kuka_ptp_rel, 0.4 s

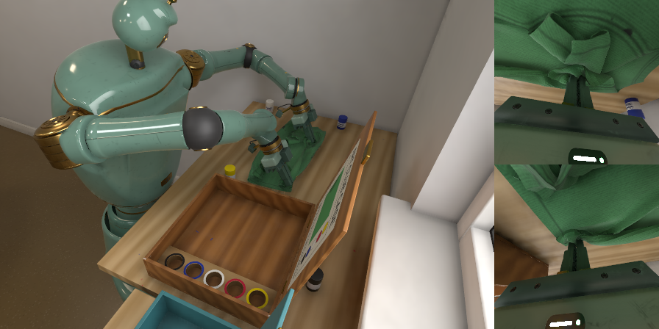R joints 119 -16 -117 81 -126 78 -99, 548 126 24, 50 0 -87, 0 100 0, 3. L joints 80 77 -72 114 86 -77 59, 549 393 24, 44 1 -90, 6 100 4, 3. Torso joints 179. Base. Camera 724 -588 672, -32 71 -63, 91 42 1

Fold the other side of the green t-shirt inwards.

R: PTP_REL {A1 0.02, A2 0.28, A3 -0.09, A4 0.73, A5 -0.30, A6 -0.05, A7 0.62}
R: GRIP(16.4)
L: PTP_REL {A1 -0.19, A2 0.21, A3 -0.03, A4 0.30, A5 -0.14, A6 0.11, A7 0.34}
L: GRIP(17.7)
